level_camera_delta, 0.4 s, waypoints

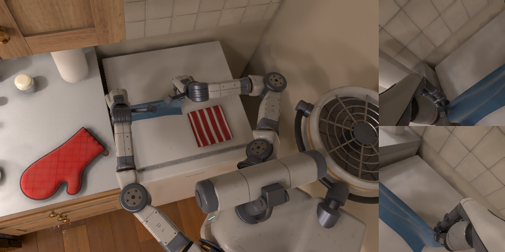R 113 1143 580, 1 100 -4, -38 4 92, 0, tips 15 38 125, 21 50 125, 4 49 125, -13 47 122, -28 49 109. L -96 1143 521, -2 100 8, 23 9 -97, 0, tips 15 -39 125, 21 -51 126, 4 -49 126, -12 -47 122, -28 -49 109. Camera 1252, 13 92 37, 99 -14 0

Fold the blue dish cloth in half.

R514539451485500494500t502518493i499490496m500496498r500501500l500500500 L515539452478500495500t502482493i499510497m501506497r500499500l500499500
